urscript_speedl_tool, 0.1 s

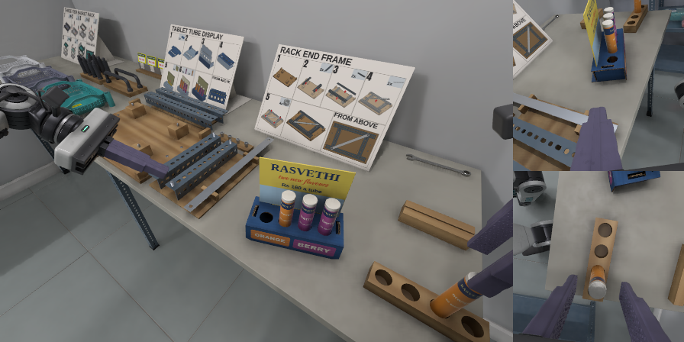R 302 298 149, -1 100 1, 56 0 83, 58. L -205 335 374, 82 57 -1, -8 10 -99, 0. Base. Camera 473, 0 67 75, 100 0 0

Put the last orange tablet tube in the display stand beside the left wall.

speedl(in_tool([-0.010, 0.001, 0.003, 0.00, 0.00, 0.00]), a=5) # right
rq_move(140) # right
speedl(in_tool([0.000, 0.000, 0.000, 0.00, 0.00, 0.00]), a=5) # left
rq_move(255) # left
set_base([0.000, 0.000, 0.00])
